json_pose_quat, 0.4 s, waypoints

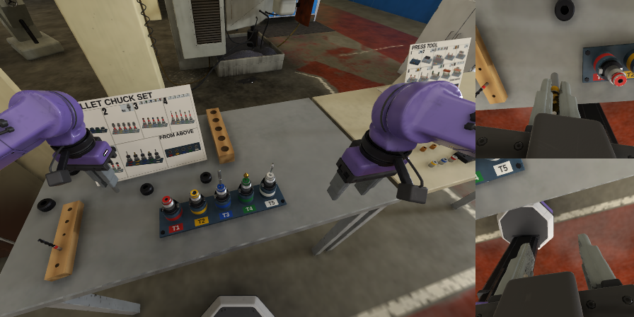R 356 -247 1104, 1 0 -100, 19 -98 0, 59. L 411 337 1060, 0 1 -100, -1 -100 -1, 11. Base. Head 0 49. Camera 128 0 1469, 66 0 -75, 0 -100 0
{"right": {"position": [0.356, -0.247, 1.104], "rotation": [0.001, 0.995, 0.096, 0.003], "gripper": 0.059}, "left": {"position": [0.411, 0.337, 1.060], "rotation": [0.003, -1.000, 0.005, 0.001], "gripper": 0.011}, "base": [0.000, 0.000, 0.000], "head": [-0.001, 0.849]}

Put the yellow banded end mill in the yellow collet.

{"right": {"position": [0.356, -0.248, 1.104], "rotation": [0.000, 0.995, 0.097, 0.003]}, "left": {"position": [0.423, 0.152, 1.062], "rotation": [0.000, -1.000, 0.005, 0.000], "gripper": 0.000}}
